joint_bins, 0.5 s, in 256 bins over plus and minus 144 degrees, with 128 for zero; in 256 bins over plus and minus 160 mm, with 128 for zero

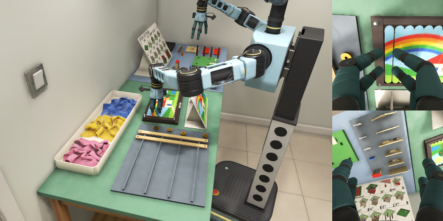R joints 91 48 -66 91 -89 115 134, 495 -253 321, 0 0 -100, 0 100 0, 112, tips 19 -66 131, 19 66 131, -19 66 131, -19 -66 131. L joints 80 56 -97 95 -97 76 -29, 488 278 66, 0 0 -100, 34 -94 0, 14, tips 19 15 131, 19 -15 131, -19 -15 131, -19 15 131. Torso joints 709. Base. Camera -69 1231 798, 39 -74 -56, -88 -48 2

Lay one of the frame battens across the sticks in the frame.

128 128 128 128 128 128 128 255 128 128 128 128 128 128 128 128 128 128 128 128 130 131 126 129 129 127 126 59 128 132 128 128 124 128 128 124 128 128 133 128 127 128 128 128
